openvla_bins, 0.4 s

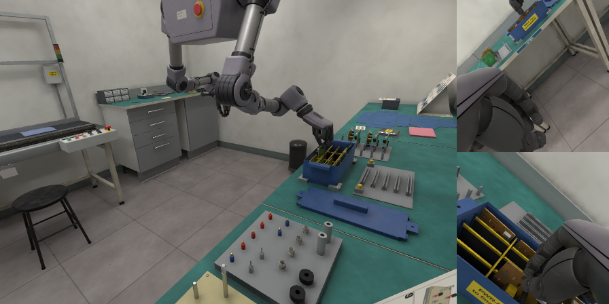R 372 -30 902, 12 94 31, 83 7 -55, 0, tips 15 43 124, 21 54 125, 5 52 125, -12 42 56, -28 40 51. L -29 -241 1471, 16 93 33, -68 -14 72, 8, tips 15 -35 124, 21 -58 125, 5 -58 125, -11 -40 66, -27 -38 59. Base. Camera 427, -6 -93 -36

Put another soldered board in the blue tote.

129 135 131 129 127 126 0 128 128 128 128 128 128 128 128 128 128 128 128 128 128 128 128 128 128 128 128 128 21 128 128 128 128 128 128 128 128 128 128 128 128 128 128 128 128 128 128
